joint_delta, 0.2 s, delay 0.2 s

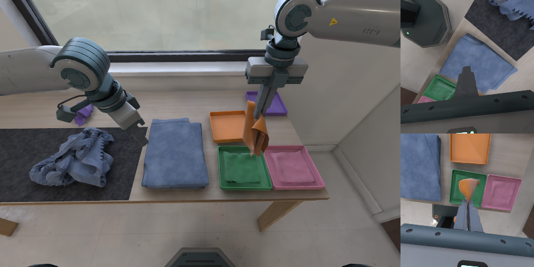R joints 108 42 -93 118 -74 91 76, 514 -182 312, 0 0 -100, 0 -100 0, 4. L joints 94 49 -82 137 93 -88 44, 450 174 260, 12 -12 -99, 71 71 0, 0. Torso joints 736. Base. Head 0 49. Camera 134 -2 658, 66 0 -75, 0 -100 0

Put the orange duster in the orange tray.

R500499500500500500501498 L500502500501500501499501 B499440500
